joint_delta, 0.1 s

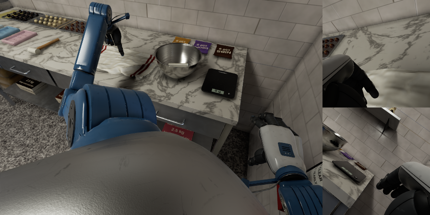R joints 30 14 -62 126 9 -56 26, 525 245 59, 33 46 -82, 47 67 57, 136, tips 21 -15 175, 30 149 177, 6 149 178, -18 150 173, -40 147 146. L joints -27 47 80 89 34 -89 30, 218 1046 83, 15 -7 -99, -12 -99 5, 33, tips 22 -29 176, 21 -104 178, 9 -62 106, -14 -57 94, -31 -55 85. Torso joints 380. Camera 84 79 593, 26 62 -74, 92 -38 0

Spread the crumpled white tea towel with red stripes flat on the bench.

R499500499499498501500500t500500500i500500500m500500500r500500500l500500500 L479503518480442490544501t500500500i500500500m499501500r500500500l500500499 T501
